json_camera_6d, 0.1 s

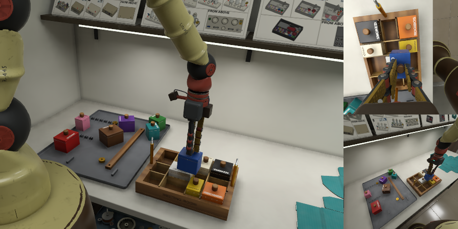R 65 109 898, -7 89 45, -41 38 -83, 18. Base. Camera 1545, 6 -89 -45
{"arm": {"position": [0.065, 0.109, 0.898], "rotation": [0.909, 0.242, -0.339, -0.410, 0.382, -0.828], "gripper": 0.018}, "base": [0.000, 0.000, 0.000]}

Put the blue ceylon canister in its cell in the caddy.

{"arm": {"position": [0.115, 0.115, 0.895], "rotation": [0.922, 0.220, -0.317, -0.382, 0.394, -0.836], "gripper": 0.000}, "base": [0.000, 0.000, 0.000]}
